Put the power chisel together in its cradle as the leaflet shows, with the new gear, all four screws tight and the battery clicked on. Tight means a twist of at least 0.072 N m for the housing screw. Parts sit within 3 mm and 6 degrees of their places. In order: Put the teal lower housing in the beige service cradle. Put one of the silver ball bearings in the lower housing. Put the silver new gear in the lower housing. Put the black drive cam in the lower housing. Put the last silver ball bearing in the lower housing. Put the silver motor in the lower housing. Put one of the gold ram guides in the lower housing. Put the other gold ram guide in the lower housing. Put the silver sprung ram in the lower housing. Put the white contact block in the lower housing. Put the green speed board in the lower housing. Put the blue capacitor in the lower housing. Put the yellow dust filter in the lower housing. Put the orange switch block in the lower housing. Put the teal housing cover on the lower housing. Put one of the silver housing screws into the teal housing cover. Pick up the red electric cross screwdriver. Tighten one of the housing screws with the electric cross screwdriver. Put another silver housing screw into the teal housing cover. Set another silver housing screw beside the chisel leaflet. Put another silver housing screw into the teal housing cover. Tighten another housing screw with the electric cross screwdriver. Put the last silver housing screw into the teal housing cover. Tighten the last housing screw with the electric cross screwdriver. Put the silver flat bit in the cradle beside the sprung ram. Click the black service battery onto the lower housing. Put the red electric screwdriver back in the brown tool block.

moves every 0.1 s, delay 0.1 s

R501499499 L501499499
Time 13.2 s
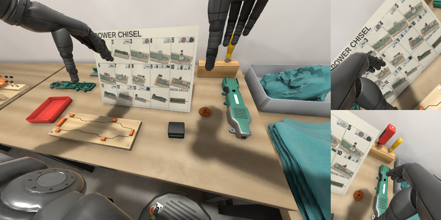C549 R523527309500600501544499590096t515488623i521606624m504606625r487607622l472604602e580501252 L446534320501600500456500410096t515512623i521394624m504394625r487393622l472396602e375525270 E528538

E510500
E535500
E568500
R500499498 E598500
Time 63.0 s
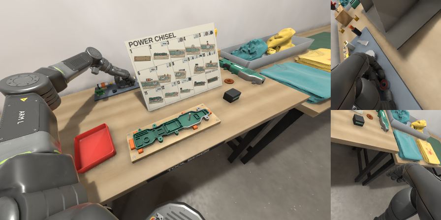C546 R602544240500600500521500598096t515488623i521606624m504606625r487607622l472604602e623546164 L431593390501600500403501474011t517472606i518435607m506457575r490460566l478461559e400541312 E529535

Lt500499501i500504501
Lt500498501i500504501
Lt500497501i500504501
L499501500t501496500i501504501
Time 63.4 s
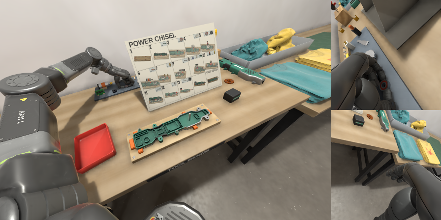C546 R602544240500600501521499598096t515488623i521606624m504606625r487607622l472604602e623546164 L431593390501600500403501474008t517471607i518438608m506457574r490460566l478461559e400541312 E529535

L499499500t501500500i500501500
L499498500t501498498i501502498m500500498r500500499l501500499
L498496499t500496498i500504498m500500497r500500497l501500497
L499492499t500496498m500500497
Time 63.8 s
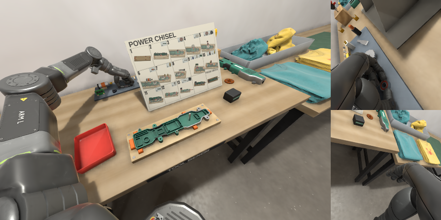C546 R602544240500600500521500598096t515488623i521606624m504606625r487607622l472604602e623546164 L430592390500600500403500474006t518469606i518439607m506457573r490460564l479461558e400540311 E529535

L499489499t500496499i500505499m500500497r500500497l501500497
L500487499t500496498i501505498m500500497r500500497l500500498
L500488499m500500497l500500498
L500488499m500500497r500499497l500500498
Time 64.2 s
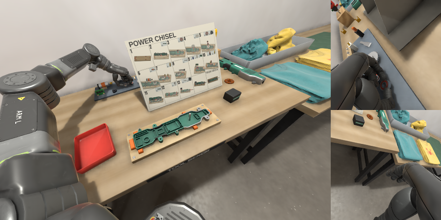C546 R602544240500600500521500598096t515488623i521606624m504606625r487607622l472604602e623546164 L430588390500600500403500474006t518469607i518439608m506457569r490460561l479461555e400539311 E529535

L499488499
L500486499m500500497r500499497l500499498
L501486499
L501490499m500500497r500499498l500499498
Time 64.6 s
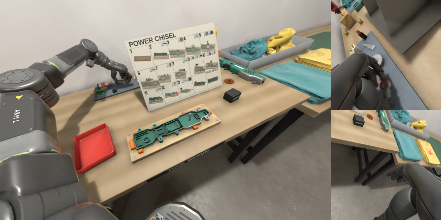C546 R602544240500600500521500598096t515488623i521606624m504606625r487607622l472604602e623546164 L430583390501600500403501474006t518469606i518439608m506457565r490459558l479460552e401537311 E529535

hold
hold
L495489493m500499499r500499499l500499499
L490478487500499500500
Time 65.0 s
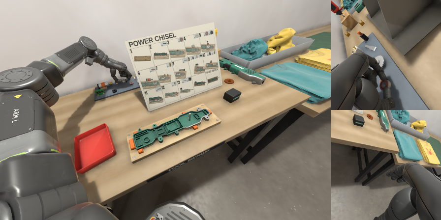C546 R602544240500600500521500598096t515488623i521606624m504606625r487607622l472604602e623546164 L430581389500600500403500474006t518469606i518439608m506457563r490458557l478459551e400537310 E529535

L485466480500497500500
L484462475
L489470466500498500500
L495482458499498500500
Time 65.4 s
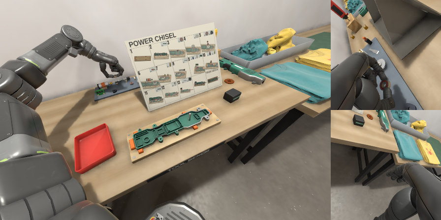C546 R602544240500600500521500598096t515488623i521606624m504606625r487607622l472604602e623546164 L424568379501600500404501471006t518469606i518439608m506456563r490458556l478458551e390535301 E529535

L500490452499498500500
L502492449499498500500
L504493449500498500500
L506494449
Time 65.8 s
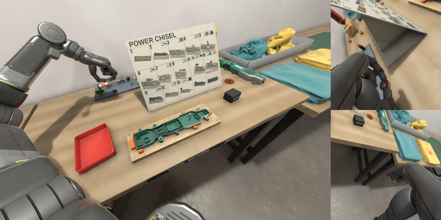C546 R602544240500600500521500598096t515488623i521606624m504606625r487607622l472604602e623546164 L425565359500600500405501468006t518469606i518439608m506456563r490458556l478458551e378548289 E529535

L508494449499499500500e488532480
L511494448
L518494453
L527496460499502500500
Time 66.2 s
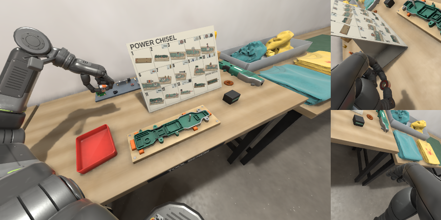C545 R603545241500600500521500598096t515488623i521606624m504606625r487607622l472604602e623547164 L431564340501600501406501467006t518469606i518439608m506456563r490458556l478458551e375562283 E529535

L534497466499504500500
L538499470499505500500
L541499471499505500500
L543499472499505500500
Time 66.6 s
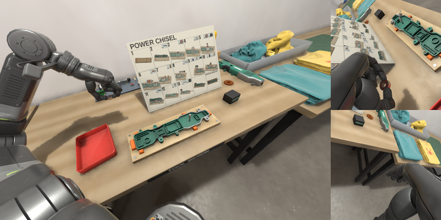C546 R602545241500600500521500598096t515488623i521606624m504606625r487607622l472604602e623547164 L445563327500600501404500472006t518469606i518439608m506456563r490458556l478458551e376562283 E529535

L544499473499505499500
L545500476499505499500
L546503481499505499500
L549506488499504500500e513465519
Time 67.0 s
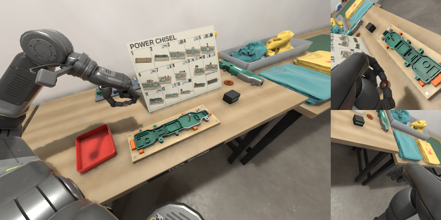C546 R602545241500600501521499598096t515488623i521606624m504606625r487607622l472604602e623547164 L464564317500600500402500479006t518469606i518439608m506456563r490458556l478458551e377551288 E529535

Re501502502 L551510496500503499500
L554513501500503499500e526460525
L551511502500503499500
L550513502499503499500
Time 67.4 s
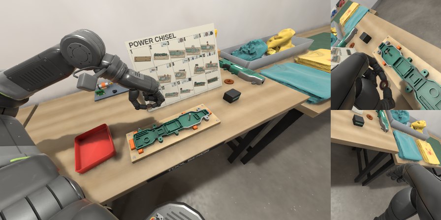C546 R602544240500600500521500598096t515488623i521606624m504606625r487607622l472604602e623546164 L487568315499600499401499484006t518469606i518439608m506456563r490458556l478458551e387532297 E529535

L549511502500503499500
L549513501500502499500e541474525
L549517503500502499500
L546521506
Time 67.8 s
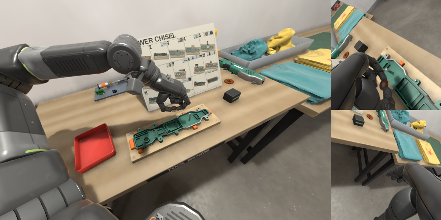C546 R602544241500600501521499598096t515488623i521606624m504606625r487607622l472604602e623546164 L505573316499600499401499487006t518469606i518439608m506456563r490458556l478458551e404521307 E529535

L533519507
L520515506
L508507504501500498500
L502503501t499497499i501506497m500499500r499499500
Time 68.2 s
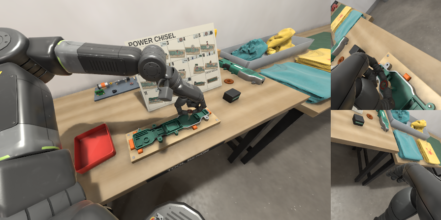C546 R602544240500600500521500598096t515488623i521606624m504606625r487607622l472604602e622546164 L515580318500600499401500487006t518469606i518439608m506456563r490458556l478458551e414518312 E529535

hold
hold
hold
hold
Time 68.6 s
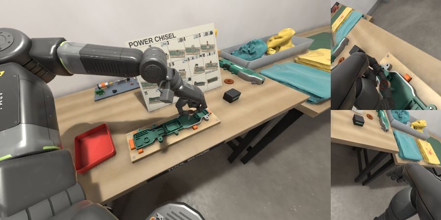C546 R602544240500600501521500598096t515488623i521606624m504606625r487607622l472604602e622546164 L515580319500600500401500487007t517469607i518439608m506455563r489457556l478458551e414518312 E529535

hold
L498499500
hold
hold
L499499500
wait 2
L498499499499500498500
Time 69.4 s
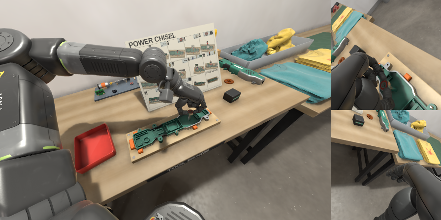C546 R602544240500600501521500598096t515488623i521606624m504606625r487607622l472604602e622546164 L515580319500600500401500487007t517469607i518439608m506455563r489457556l478458551e414518312 E529535

L497500499498500497500
L496501499498500496500
hold
hold
